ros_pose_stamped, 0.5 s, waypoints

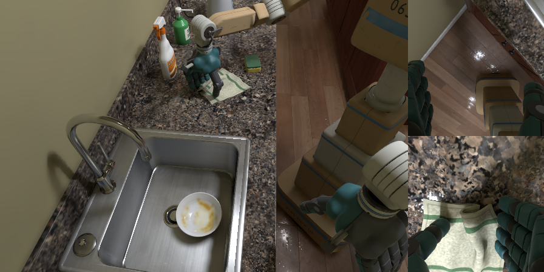R 489 -509 900, 1 -4 -100, 8 -100 4, 79, tips 0 -58 180, 43 47 184, 14 47 184, -14 47 184, -43 47 184. L 652 242 1037, 0 0 -100, 0 -100 0, 156, tips 0 97 180, 43 -93 183, 14 -93 183, -14 -93 183, -43 -93 183. Camera 974 258 1650, -32 -56 -77, -81 58 -8
right_pose: {position: {x: 0.4894, y: -0.5086, z: 0.8996}, orientation: {x: 0.999, y: 0.042, z: 0.002, w: 0.019}}
right_gripper: {position: 0.0794}
right_thumb: {thumb_x: 0.0000, thumb_y: -0.0581, thumb_z: 0.1795}
right_index: {index_x: 0.0427, index_y: 0.0471, index_z: 0.1838}
right_middle: {middle_x: 0.0142, middle_y: 0.0471, middle_z: 0.1838}
right_ring: {ring_x: -0.0142, ring_y: 0.0471, ring_z: 0.1838}
right_little: {little_x: -0.0427, little_y: 0.0471, little_z: 0.1838}
left_pose: {position: {x: 0.6523, y: 0.2415, z: 1.0370}, orientation: {x: -1.000, y: 0.000, z: 0.001, w: 0.001}}
left_gripper: {position: 0.1564}
left_thumb: {thumb_x: 0.0000, thumb_y: 0.0966, thumb_z: 0.1802}
left_index: {index_x: 0.0427, index_y: -0.0934, index_z: 0.1834}
left_middle: {middle_x: 0.0142, middle_y: -0.0934, middle_z: 0.1834}
left_ring: {ring_x: -0.0142, ring_y: -0.0934, ring_z: 0.1834}
left_little: {little_x: -0.0427, little_y: -0.0934, little_z: 0.1834}

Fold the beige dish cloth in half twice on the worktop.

right_pose: {position: {x: 0.4897, y: -0.5060, z: 0.8982}, orientation: {x: 0.999, y: 0.043, z: 0.002, w: 0.017}}
right_gripper: {position: 0.0868}
right_thumb: {thumb_x: 0.0000, thumb_y: -0.0583, thumb_z: 0.1809}
right_index: {index_x: 0.0427, index_y: 0.0514, index_z: 0.1837}
right_middle: {middle_x: 0.0142, middle_y: 0.0514, middle_z: 0.1837}
right_ring: {ring_x: -0.0142, ring_y: 0.0514, ring_z: 0.1837}
right_little: {little_x: -0.0427, little_y: 0.0514, little_z: 0.1837}
left_pose: {position: {x: 0.6523, y: 0.2415, z: 1.0369}, orientation: {x: -1.000, y: 0.000, z: 0.000, w: 0.000}}
